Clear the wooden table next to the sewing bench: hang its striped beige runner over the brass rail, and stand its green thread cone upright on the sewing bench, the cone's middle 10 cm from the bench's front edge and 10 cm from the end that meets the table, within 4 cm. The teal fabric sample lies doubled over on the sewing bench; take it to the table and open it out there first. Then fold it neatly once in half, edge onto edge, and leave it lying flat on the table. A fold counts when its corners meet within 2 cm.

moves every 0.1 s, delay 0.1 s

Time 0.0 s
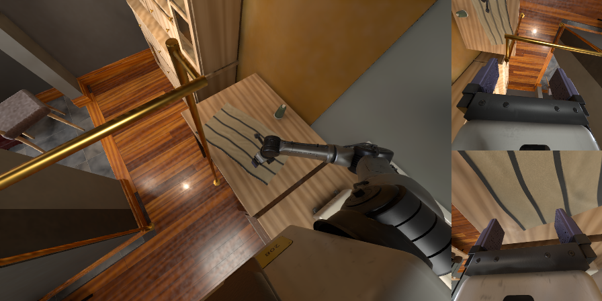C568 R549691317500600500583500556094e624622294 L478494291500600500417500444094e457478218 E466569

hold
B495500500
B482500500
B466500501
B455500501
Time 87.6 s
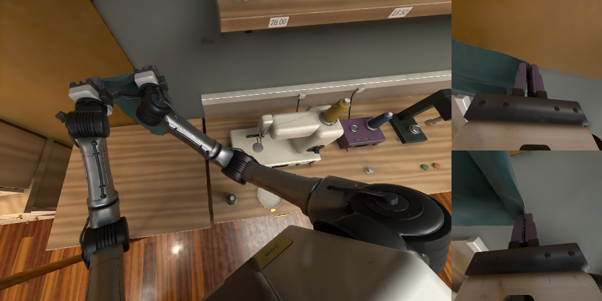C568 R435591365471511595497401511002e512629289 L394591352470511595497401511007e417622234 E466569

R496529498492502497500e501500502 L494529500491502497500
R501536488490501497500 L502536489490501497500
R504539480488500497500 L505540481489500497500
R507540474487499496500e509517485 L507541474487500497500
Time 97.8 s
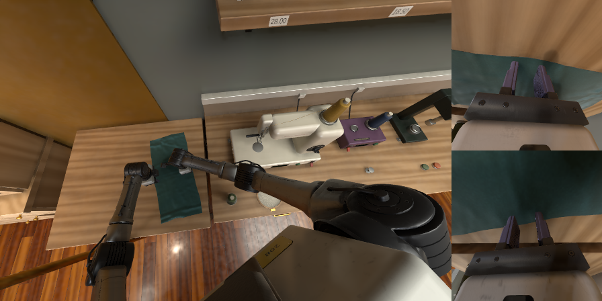C568 R448707307501600500471500596031e523640283 L404707293501600500470501595031e416633217 E466569

R499505500
L500501500
R500500500500499500500
hold
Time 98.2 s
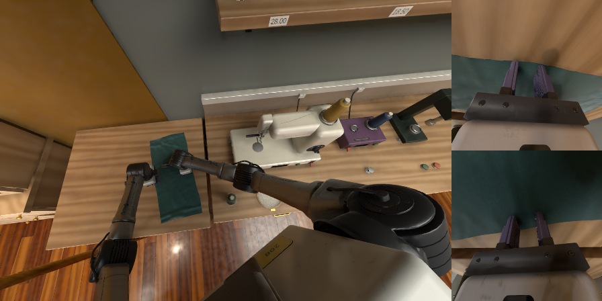C568 R448709307500600500471500596031e522640282 L404709294500600500470500595031e417633219 E466569

hold
R500500500
R500502500 L500501500
R500503500 L500503500
R500503500 L500503500
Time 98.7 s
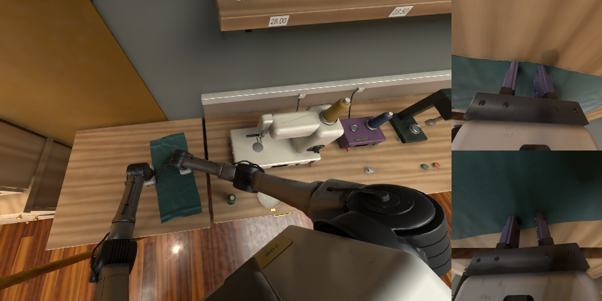C568 R448710307500600500470500595031e522640282 L404709294500600500470500595031e417633219 E466569

R500504500500500500490 L500503500500500500490
R501504500500500500490 L500503499500500500490
R501503499500500500490 L500503499500500500490
hold
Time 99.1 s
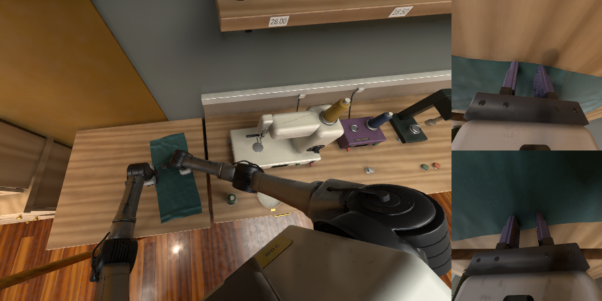C568 R447710308500600500470500595031e521639282 L403710294500600500470500595031e418633219 E466569

L501503499500500500490
R502504499500500500490 L501503498500500500490
R502503499500500500490 L501503498500500499492
R502503499500500500493 L501504498500500499494
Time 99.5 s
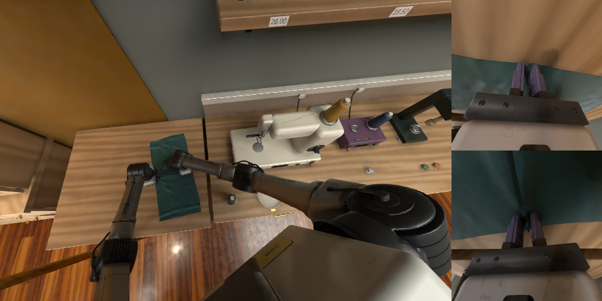C568 R447710308500600500470500595015e521639282 L403710294499600500470500595012e418633219 E466569

R502504500500501500494
hold
L501503498
hold
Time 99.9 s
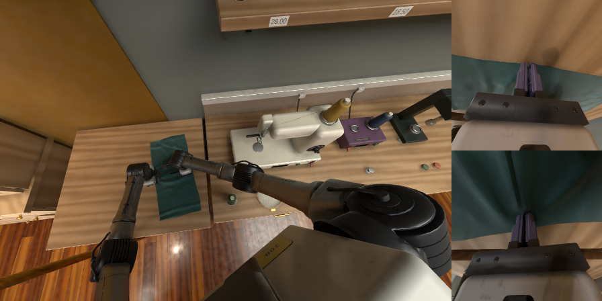C568 R447710308500600500471500596003e521639282 L403710294500600500470500595003e418633219 E466569

R503503499
L501504499
hold
hold
L501503499
R502504499
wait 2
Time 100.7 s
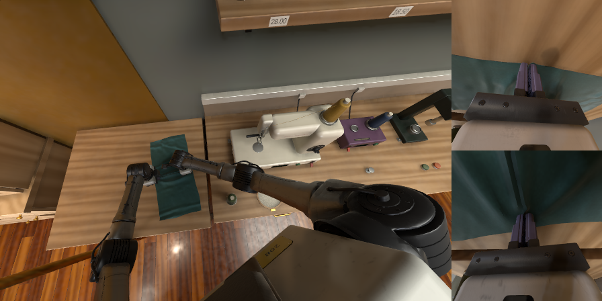C568 R447710308500600500471500596003e521639282 L403710294500600500470500595003e418633219 E466569

hold
hold
hold
L501504499
R502503499
L501503498
hold
R502504499
hold
L501504499
hold
hold
hold
R502503499 L501503498
hold
hold
R502504499
L501504499
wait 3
L501503498
R502503499
L501503498499500500495
L501504498
R502504499
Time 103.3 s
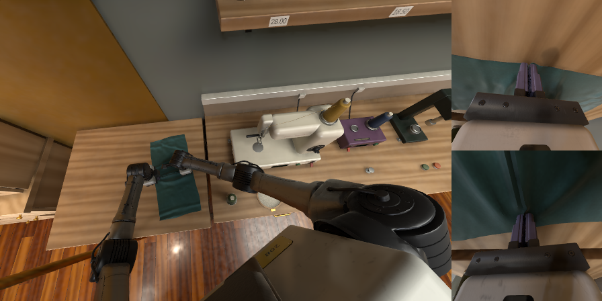C568 R447710307500600500471500596003e521639282 L403710294500600500470500595003e418633219 E466569

hold
hold
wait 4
R502500500 L501500499501500500500
R502495501501500500500 L501495500
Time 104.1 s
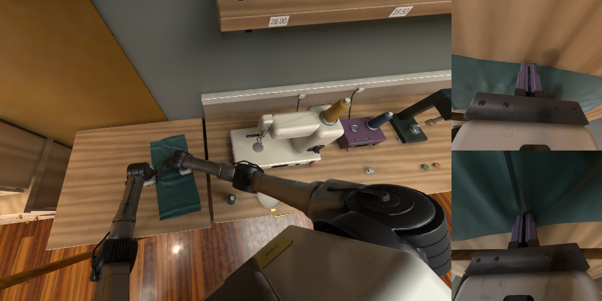C568 R447710308500600500471500596003e521639282 L403710294500600500470500595002e418633219 E466569

R501486502502500501500 L500486501502500500500
R499477504503499502500 L498477504504500501500
R498469506505500502500 L497470506506500502500
R498464509507500502500 L498465509507501502500
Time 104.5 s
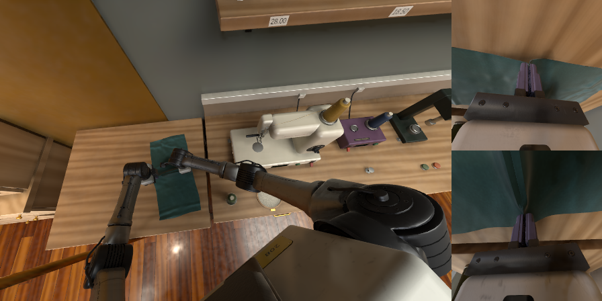C568 R447704308499600503470497595003e524641283 L403704295499600503470496595002e415633216 E466569

R496460513510500502500 L497460514509501503500
R496459517512500503500 L496458518512500503500
R495458521514500504500 L495458521515500504500
R496457524516501505500 L496458524516501505500
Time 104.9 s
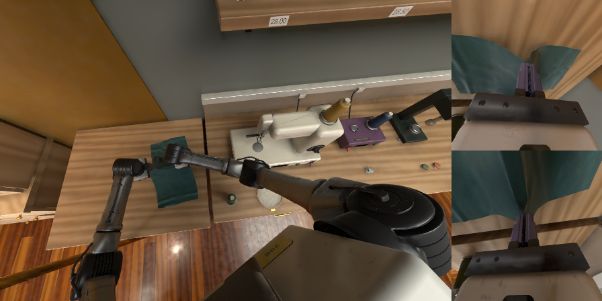C568 R446687314495598517471482594003e528641287 L402687300495598518471482594002e409630211 E466569

R495456526517501505495 L495456527518501505500
R495456527518501505500 L495456528518500505500
R495457527518501505500 L494457527517500505500
R495459527517500505500 L495459527517501505500
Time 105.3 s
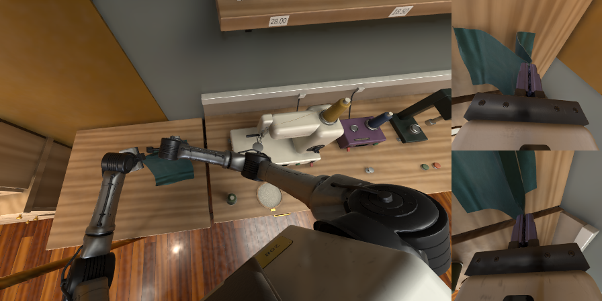C568 R444665326487589545475454585003e530638293 L400665313487589545474454585002e406628210 E466569

R494465528515500504500 L494464528515501504500
R494471527513501504500 L494471528513500504500
R493478528510501503500 L492478528511500503500
R493485528508500502500 L493485528508500502500
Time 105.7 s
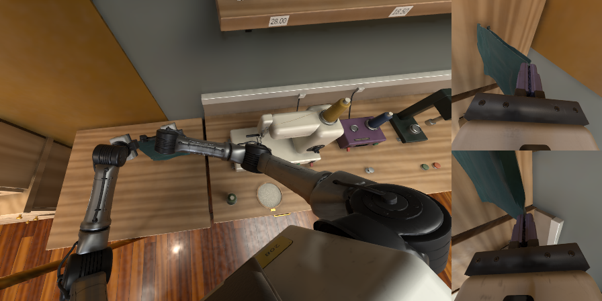C568 R441651338482576562479435573002e529633300 L397650325482576562478435573002e405625214 E466569

R493491525506500502500 L493491524506500502500
R495494520504500502500 L495494520504500502500
R496496513503500501500 L496497513503500501500
R497497508 L498498508
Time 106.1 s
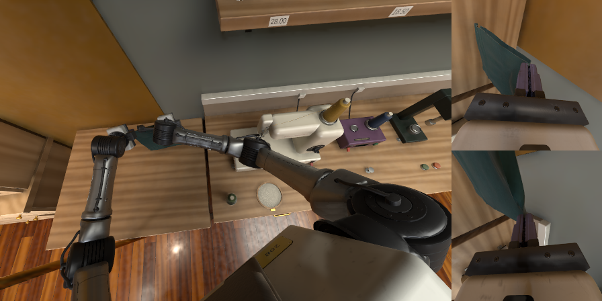C568 R438647348480571568481429568002e527629304 L394647335480570568480429568002e407623222 E466569

R499499503 L499499503
hold
L500500500
hold
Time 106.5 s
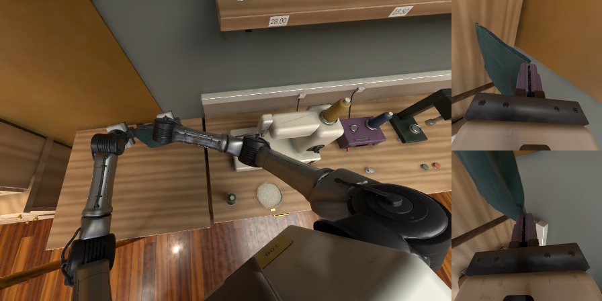C568 R438646350480570569481429567002e526628305 L394646336480570569480428567002e408622223 E466569

hold
hold
hold
hold
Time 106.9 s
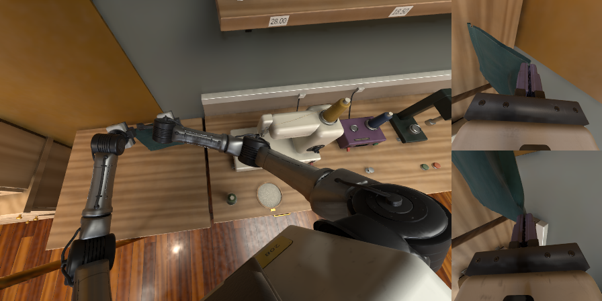C568 R438646349480570569481429567002e526628305 L394646336480570569480428567002e408622223 E466569

hold
hold
hold
hold
